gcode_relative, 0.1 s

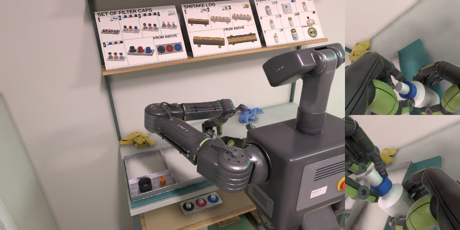R 454 59 80, 0 94 -35, 100 0 0, 42, tips 15 18 124, 21 75 125, 4 76 125, -13 75 122, -27 72 110. L 455 62 146, 0 1 -100, -99 -14 0, 17, tips 16 -24 124, 15 -69 126, 7 -44 74, -10 -41 66, -21 -40 59. Base. Camera -378 480 699, 88 -23 -41, -29 -95 -9

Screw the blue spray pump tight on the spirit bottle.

T1 G91 G1 X0.0 Y0.0 Z0.0 A0.0 B0.0 C0.0 S27.9
T2 G91 G1 X0.0 Y0.0 Z0.0 A0.0 B0.0 C0.0 S0.0
T2 M100 (thumb) 0.1 -3.1 -0.1
T2 M100 (index) 0.6 2.6 -0.2
